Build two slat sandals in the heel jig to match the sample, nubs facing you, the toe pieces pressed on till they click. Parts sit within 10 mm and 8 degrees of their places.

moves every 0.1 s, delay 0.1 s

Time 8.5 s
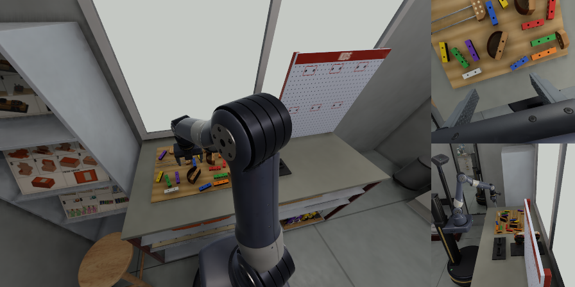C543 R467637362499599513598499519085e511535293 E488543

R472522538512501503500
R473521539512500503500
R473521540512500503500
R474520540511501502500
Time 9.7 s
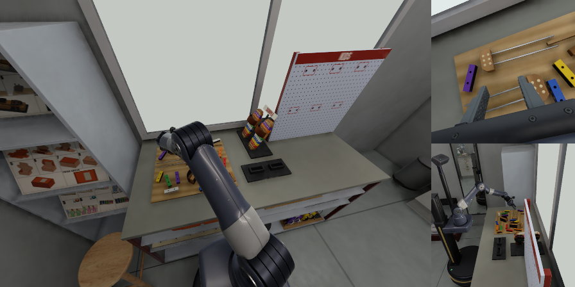C543 R432665415492581557599500515052e482569325 E488543

R473524539508500502500
R476525534506500502500
R483525525504500501500
R492521515
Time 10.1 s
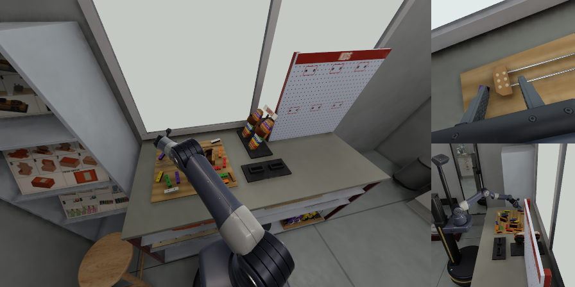C543 R421677430490575565599500515052e475592333 E488543

R498511507
R500503502
hold
hold
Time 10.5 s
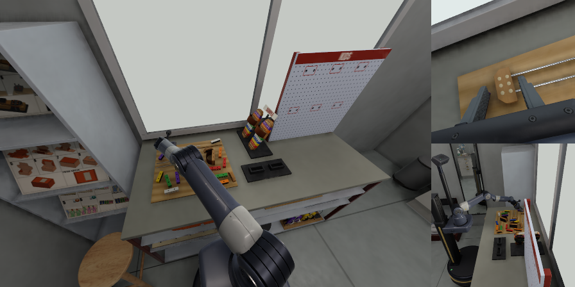C543 R419681433490575566599500515052e473602335 E488543

hold
hold
R502498500
R502497499
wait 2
R501499500
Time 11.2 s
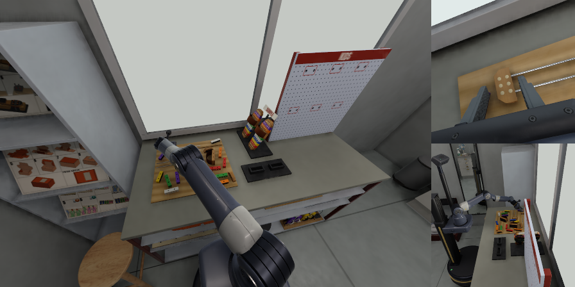C543 R419681433490575566599500515052e473601335 E488543

hold
R501505498
R501515496501501500500
R501521495
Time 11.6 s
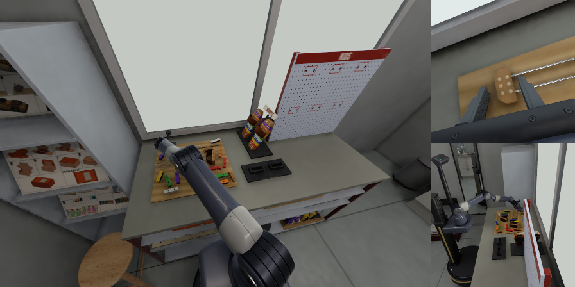C543 R419682433490575566599500515052e473602335 E488543

R501521497
R501514499
R501506499
R501500499
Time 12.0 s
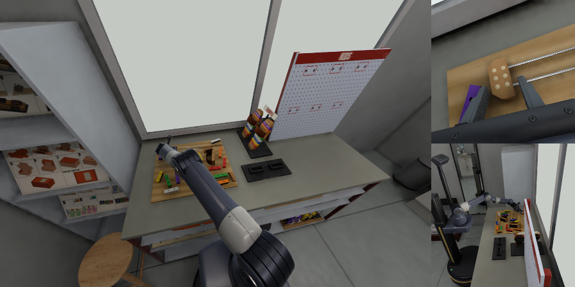C543 R419691432491574567599500514052e472607335 E488543

hold
R501500500500500500472
hold
hold
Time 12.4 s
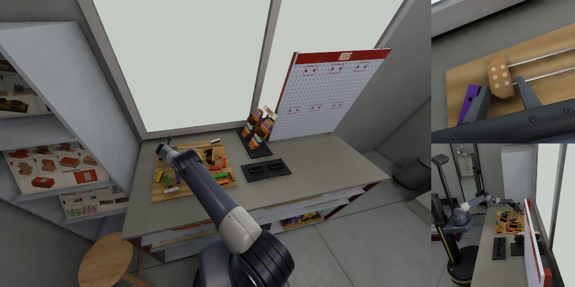C543 R419691432491574567599499514043e472608335 E488543

hold
hold
hold
R502495499
R502487499
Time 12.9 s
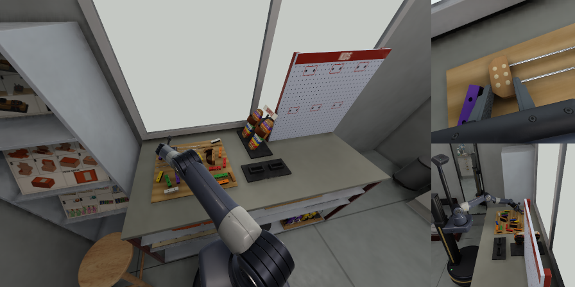C543 R419691432491574567599500514035e472608335 E488543

R501476499
R501468499
R501467499
R500471500
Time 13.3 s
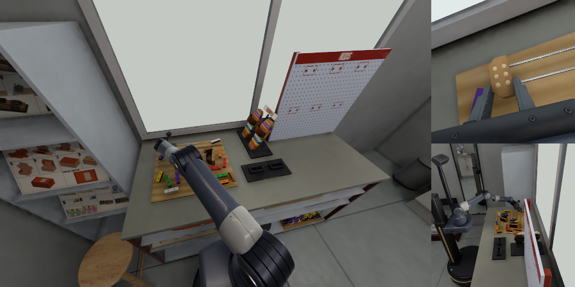C543 R420681432491574567599500514035e473601334 E488543

R500480500
R501490499
R501497499
hold
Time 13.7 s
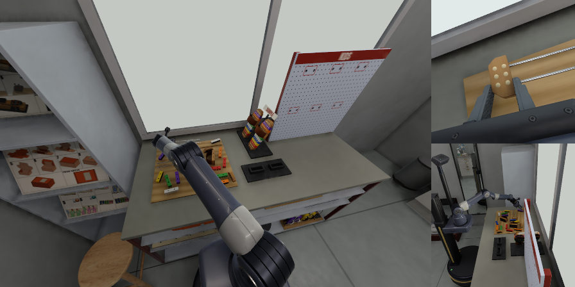C543 R419674432491574566599500514035e474596333 E488543

hold
R514498495497498500500
R528497490494496500500
R540496486492495501500
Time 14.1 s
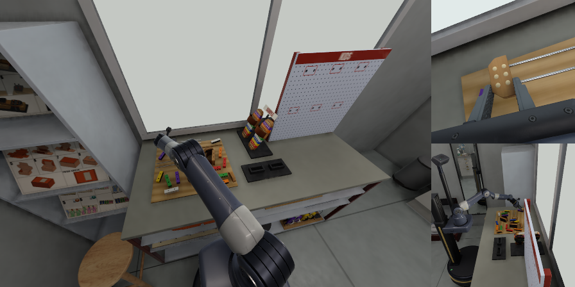C543 R423674431490576564599500516035e475593333 E488543

R546497483491495501500
R550496482492497501500
R552495481493497500500
R551495480493498500500
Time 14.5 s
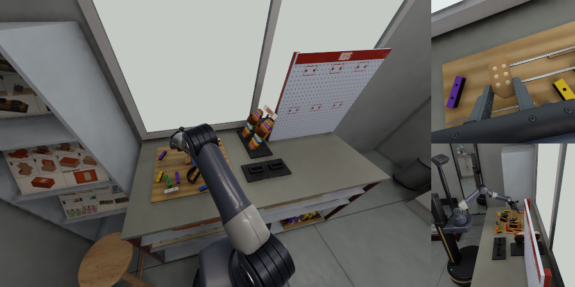C543 R443673424485583554598504522035e486577333 E488543

R552495480494498501500
R553496481495499501500
R554496482496499500500
R553497482497500499500
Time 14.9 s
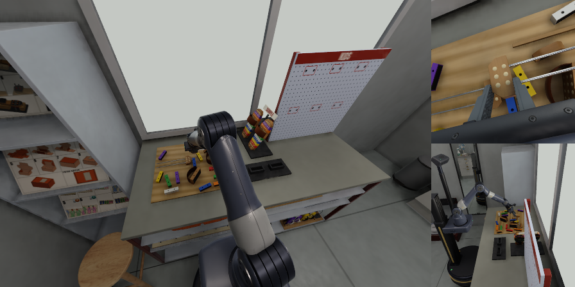C543 R465671415482587547597507524035e499564331 E488543

R552497482497500499500
R550496482497500500500
R549495482498500500500
R551497482498500499500
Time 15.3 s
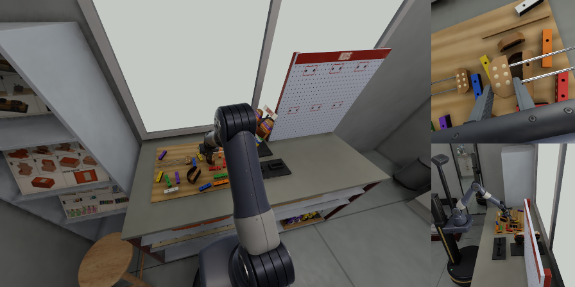C543 R487670407482589543597508524035e511556328 E488543

R552498482
R554498481499501499500
R554498481499501499500
R552500481499501498500
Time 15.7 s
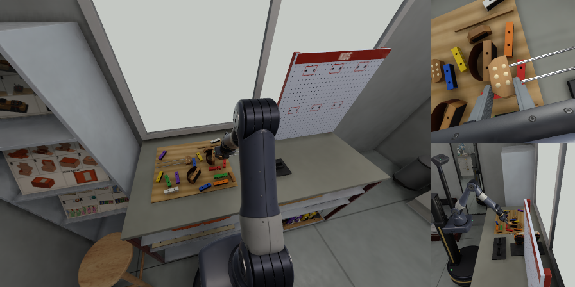C543 R510669400484590541597507523035e523550324 E488543

R549502481
R549502481
R550500481500501499500
R549501480500501498500
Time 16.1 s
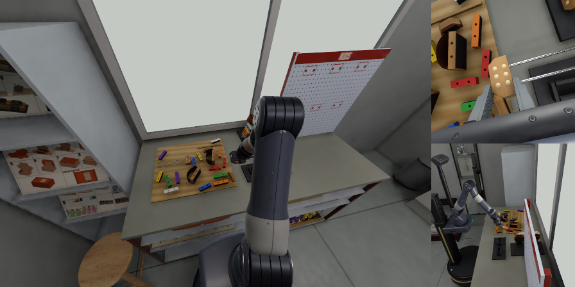C543 R532670391485590541597506522035e534547321 E488543

R548503480501500498500
R549503481502500499500
R549501481502501499500
R548501480502501499500
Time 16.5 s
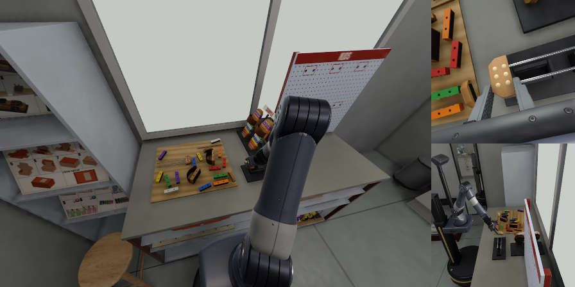C543 R553671383487589543598504522035e545546317 E488543

R547502479503501499500
R550503479504501499500
R551504479504500499500
R550505480505500499500
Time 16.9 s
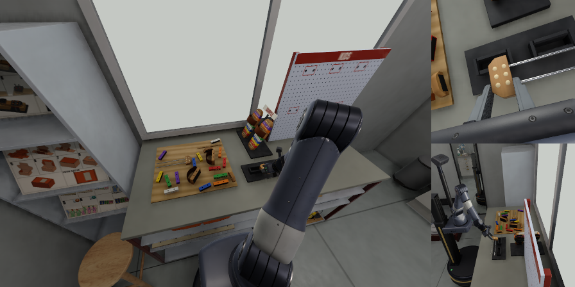C543 R574672374488587547598502520035e557547312 E488543

R549506480506501499500
R548507478507501499500
R547510477509501500500
R544516481510500502500
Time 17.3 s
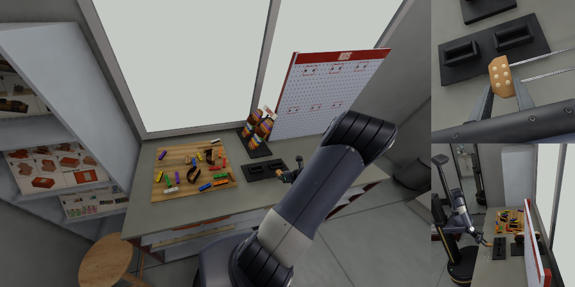C543 R596675365489582556598499520035e572551307 E488543

R537521486510500502500
R524524491508500501500
R511524495504500501500
R503515498
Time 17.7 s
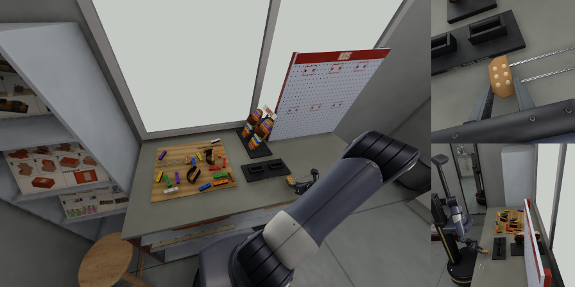C543 R609685359487574566598500520035e588562304 E488543

hold
hold
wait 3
R498500500
hold
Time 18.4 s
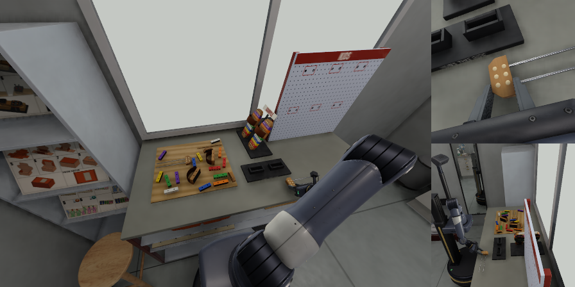C543 R610688359487574566598500520035e591565304 E488543

hold
hold
R499507500501500500500
R498513500501500499500
R499512500
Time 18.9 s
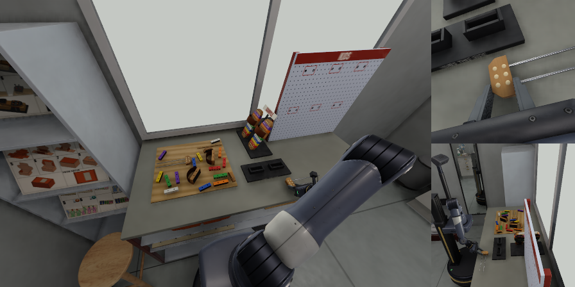C543 R609689359487574566598500520035e592566305 E488543

R500508499500500500515
R500504499500500500512
hold
hold
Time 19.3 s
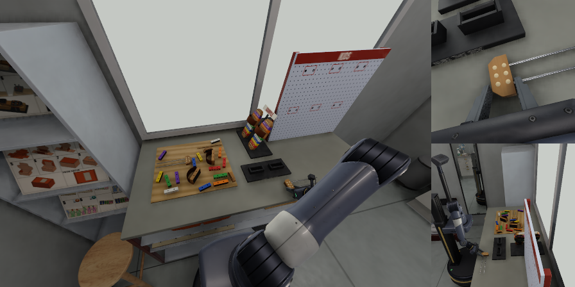C543 R609693359487574566598499520045e594570306 E488543

hold
hold
R501486501500498500500
R502475503500493500500
R502478505500481498500
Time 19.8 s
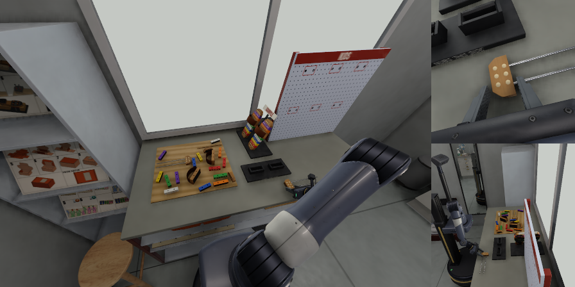C543 R609691359486574566598499521047e593568305 E488543

R502487505499469497508
R502493503497463498500
R503494503497462498500
R503495503498462497500
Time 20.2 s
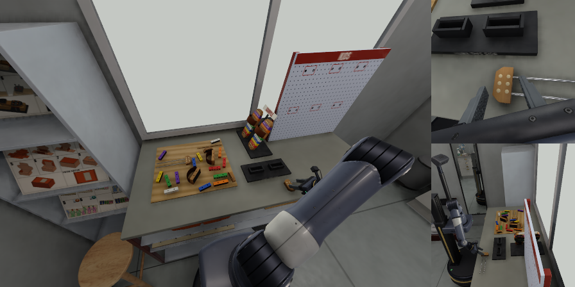C543 R610684361464576554581497558055e593568305 E488543

R503495503498462497500
R504496504498462497500
R506497503498462497500
R507496502498463497500
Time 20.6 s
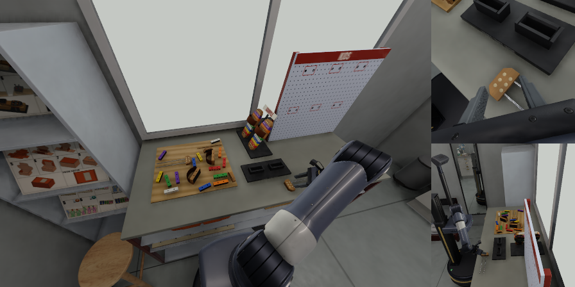C543 R612682363444579524535497593055e595578313 E488543

R507497503498465498500
R507503505498473498500
R506509506499485499500
R504507503500493500500
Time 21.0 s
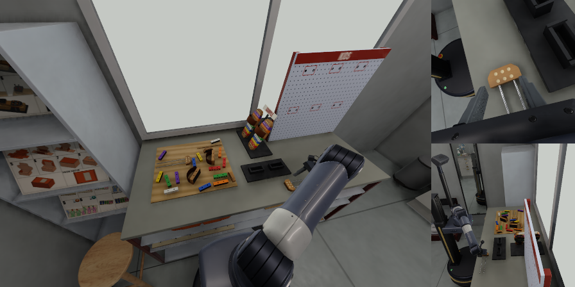C543 R616682364443582492486500599055e594591322 E488543

hold
hold
R499499500
R499501500
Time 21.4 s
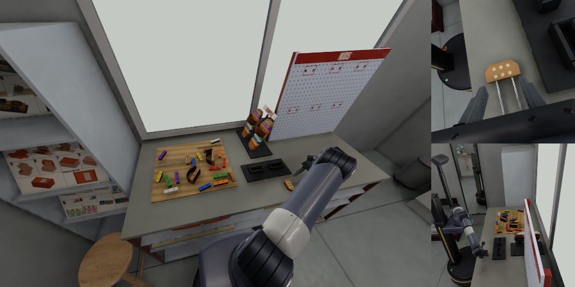C543 R617684365443581488480500598055e595595323 E488543

R499510499501501499500
R498519498
R499522498500501499500
R499520498
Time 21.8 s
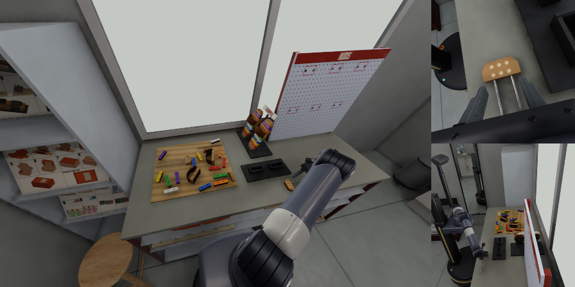C543 R617690365444582489481500598055e595597324 E488543

R499511499
R500503499
hold
R499499499500500500472
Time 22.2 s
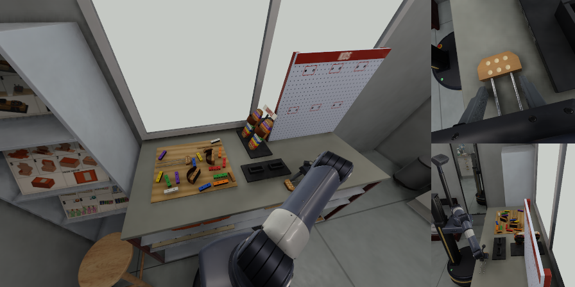C543 R617694365444582489481500598055e596600324 E488543

hold
hold
hold
hold
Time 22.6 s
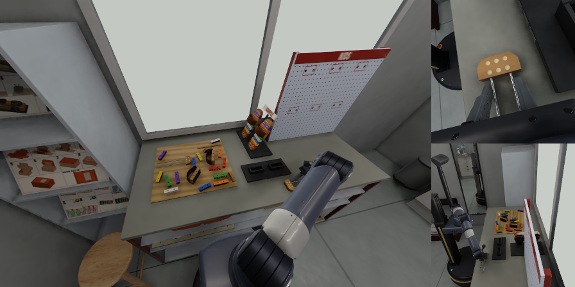C543 R617694365444582489481500598039e596600324 E488543

hold
R500498500
R499491499
R498482499
R499474499
R500470499
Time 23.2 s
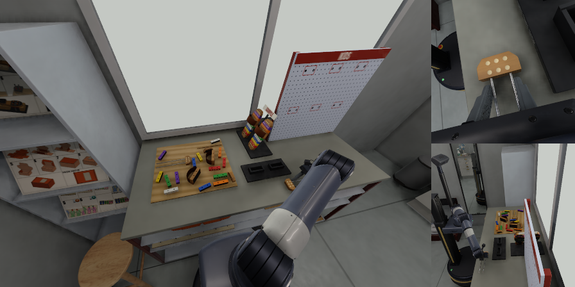C543 R617690365444582489481500598038e595597324 E488543

R501471500
R500477500
R499487500
hold
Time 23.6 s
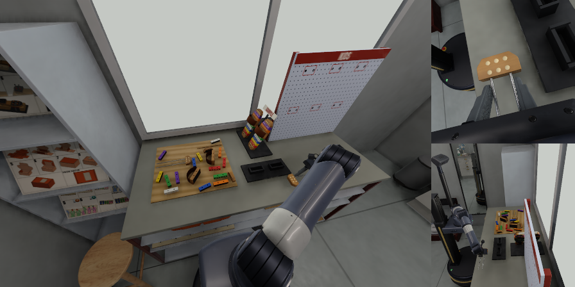C543 R617679365444582489481500598038e594590322 E488543

hold
hold
R497497503496511502500
R494494507492523503500
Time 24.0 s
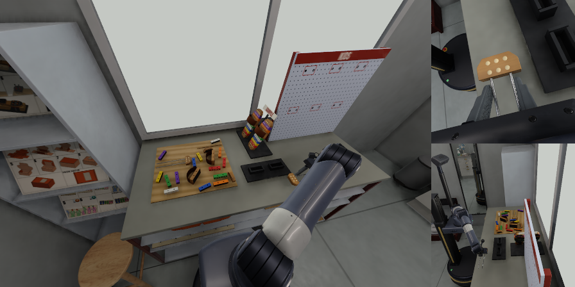C543 R617678365444582490483501599038e594589322 E488543

R491492510489532505500
R489490511486537507500
R489490512484539509500
R489490513483539510500
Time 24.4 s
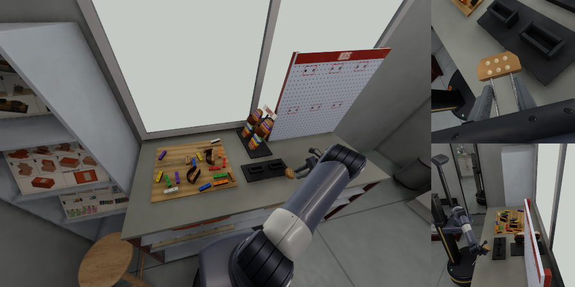C543 R613675370435576505531520593038e594588320 E488543

R489490513483539512500
R490490512483538512500
R491490512482538514500
R491490513482537515500
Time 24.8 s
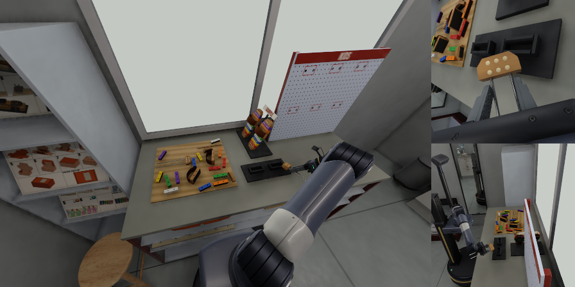C543 R609671376432568526569549553038e594583318 E488543

R491490513481536516500
R490490512481535517500
R490490512482536518500
R491489513482536519500
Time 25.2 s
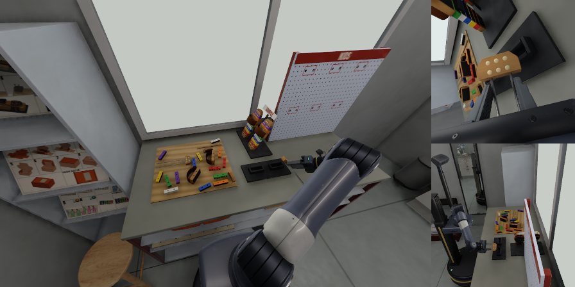C543 R605667382435561545567574495038e592578315 E488543

R492488513482535520500
R493489512482535521500
R494490511483534522500
R495491511484534524500
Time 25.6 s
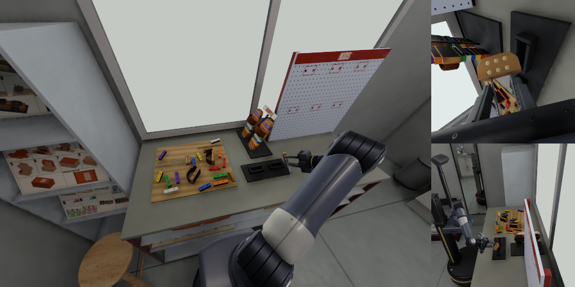C543 R602663387446557561526581447038e588570314 E488543

R495491511485534524500
R495492510485534525500
R496494509486533526500
R497496509487533527500
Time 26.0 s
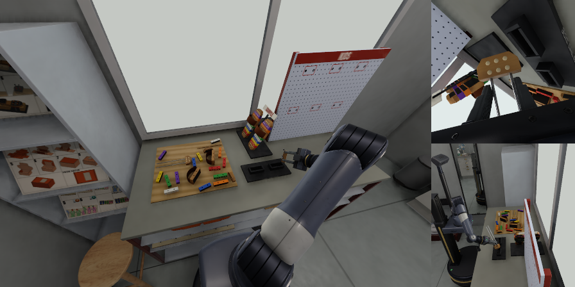C543 R600659392459555573464564432038e583564313 E488543

R496499509488533527500
R496503508488533527500
R497508507489532528500
R497513506491531527500
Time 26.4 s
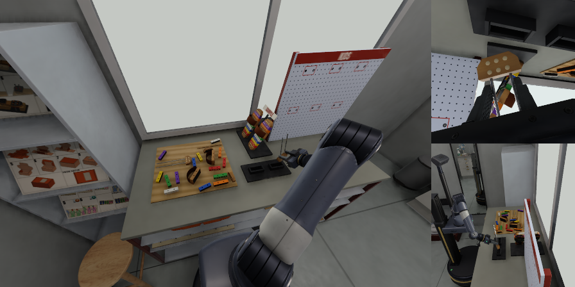C543 R599660396475555579415527454038e578560314 E488543

R498520503494522519500
R500523500496511510500
R500516499498504504500
hold
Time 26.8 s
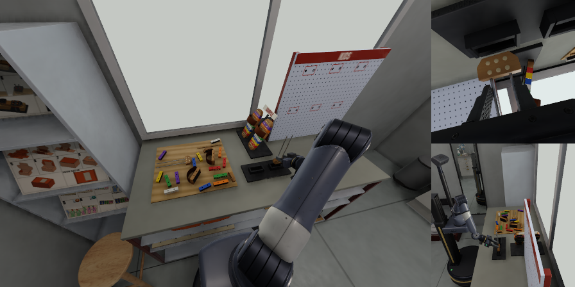C543 R598669397483557580402501479038e578563317 E488543

R499500499
hold
hold
R499502497501501500500
R499505495
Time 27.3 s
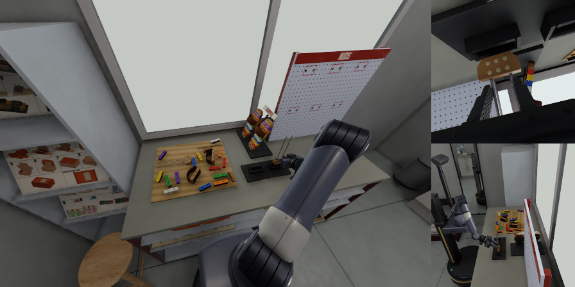C543 R598670397484557580402501479038e578564318 E488543

R499507496
R499507498
R499508499
R499509500
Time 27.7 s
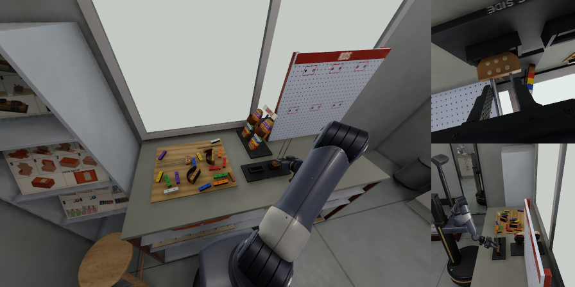C543 R598673396484556581402501480038e579565319 E488543

R499511499
R499510500
R499510500
R500508500
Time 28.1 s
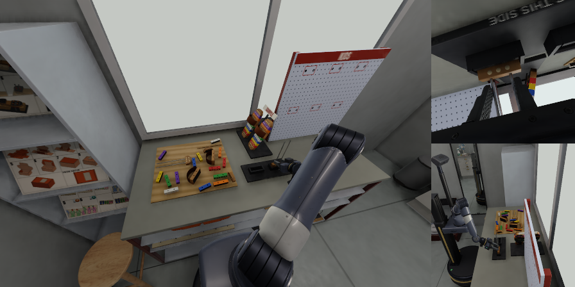C543 R598678397484557581402501480038e581569321 E488543

R500504500
hold
hold
R499500500500500500515
R499500500500500500512
